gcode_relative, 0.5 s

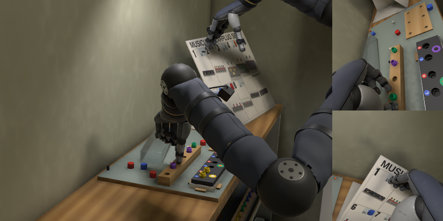R 550 46 259, 0 0 -100, 100 0 0, 96, tips 15 -12 123, 21 106 124, 4 106 125, -13 107 122, -28 104 102. L 416 392 48, 0 0 -100, -72 69 0, 10, tips 15 -29 125, 16 -64 126, 6 -44 75, -10 -40 66, -21 -39 59. Camera -274 1198 446, 65 -71 -27, -74 -68 3

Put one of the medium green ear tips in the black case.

T2 G91 G1 X-0.1 Y0.7 Z-1.2 A0.0 B0.0 C0.0 S0.6
T2 M100 (thumb) 0.0 -6.0 0.0
T2 M100 (index) 0.2 6.4 0.0
